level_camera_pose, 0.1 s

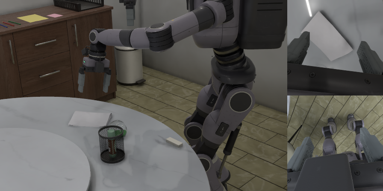R -70 454 1825, 0 100 0, 3 0 100, 94. L -222 658 1553, -17 97 -16, 87 23 43, 94. Camera 762, -1 41 91, 100 4 0
R482614706500600500503500600094 L444664638483597484587523543094

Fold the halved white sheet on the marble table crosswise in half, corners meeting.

L444664636490599493598511516094
